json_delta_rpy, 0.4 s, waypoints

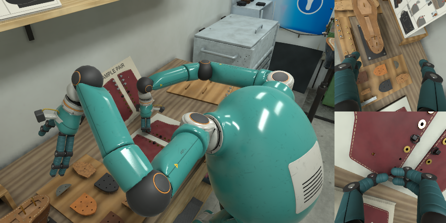R 441 185 853, 0 0 -100, -75 66 0, 6, tips 0 -12 130, 12 10 130, -12 11 131. L 244 625 1129, 20 54 -82, 98 -7 19, 126, tips 0 75 145, 12 -74 147, -12 -74 147. Base. Camera -338 676 1611, 64 -50 -58, -62 -79 0

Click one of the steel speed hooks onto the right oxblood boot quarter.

{"right": {"position": {"x": 0.2, "y": 0.8, "z": 0.8}, "grip": 0.03, "thumb": {"thumb_x": 0.0, "thumb_y": 0.9, "thumb_z": -0.1}, "index": {"index_x": 0.0, "index_y": 0.1, "index_z": -0.1}, "middle": {"middle_x": 0.0, "middle_y": -1.6, "middle_z": -0.7}}, "left": {"position": {"x": 0.2, "y": 0.3, "z": -0.1}}, "base": {"forward": 0.0, "left": 0.1, "turn_left": 0.0}}
